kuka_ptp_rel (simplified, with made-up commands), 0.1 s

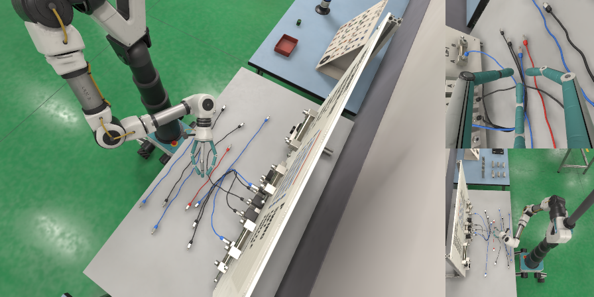R joints 22 22 -74 96 -16 -111 -61, 483 -198 88, 44 -65 -62, -35 51 -78, 26, tips 0 -20 199, 16 10 200, -17 9 200. Torso joints 527. Base. Camera 709 -396 1038, -22 33 -92, 81 59 2

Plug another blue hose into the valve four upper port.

PTP_REL {A1 0.39, A2 1.41, A3 0.50, A4 2.29, A5 1.75, A6 0.92, A7 -2.50}
GRIP(30.7)
